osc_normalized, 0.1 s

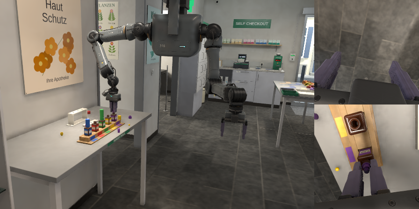R 166 -393 992, 0 0 -100, -11 -99 0, 17. L 465 420 1026, 0 0 -100, 0 -100 0, 94. Base. Camera 1745 386 1473, -93 -27 -24, -29 96 3

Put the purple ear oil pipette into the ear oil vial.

[0.000, -0.001, -0.003, 0.000, 0.000, 0.000, 0.47, 0.000, 0.000, 0.000, 0.000, 0.000, 0.000, -1.00, 0.000, 0.000, 0.000]
